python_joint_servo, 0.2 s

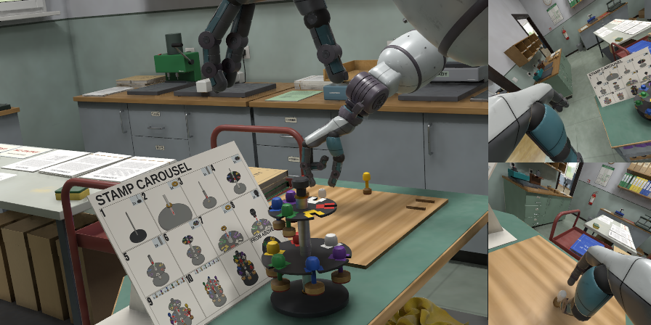R joints 109 60 -111 111 46 -44 76, 716 -250 92, 0 17 -98, 100 -1 0, 17, tips 21 32 153, 23 84 155, 8 55 93. L joints 33 74 34 111 79 -103 11, 511 605 488, 0 0 -100, -100 0 0, 119, tips 21 14 152, 30 -130 154, 6 -130 154. Torso joints 498. Base. Camera 241 1377 590, 38 -89 -25, -93 -37 -10
right.servo_j([1.906, 1.054, -1.938, 1.931, 0.809, -0.761, 1.322])
right.gripper.move(0.017)
right.move_thumb(0.021, 0.032, 0.153)
right.move_index(0.023, 0.084, 0.155)
right.move_middle(0.008, 0.055, 0.093)
left.servo_j([0.567, 1.289, 0.595, 1.930, 1.378, -1.792, 0.197])
left.gripper.move(0.119)
left.move_thumb(0.021, 0.014, 0.152)
left.move_index(0.030, -0.130, 0.154)
left.move_middle(0.006, -0.130, 0.154)
torso.move(0.498)
base.move(0.000, 0.000, 0.000)

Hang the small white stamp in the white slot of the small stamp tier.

right.servo_j([1.882, 1.033, -1.958, 1.919, 0.749, -0.742, 1.378])
right.gripper.move(0.016)
right.move_middle(0.009, 0.054, 0.092)
left.servo_j([0.568, 1.288, 0.598, 1.931, 1.378, -1.794, 0.197])
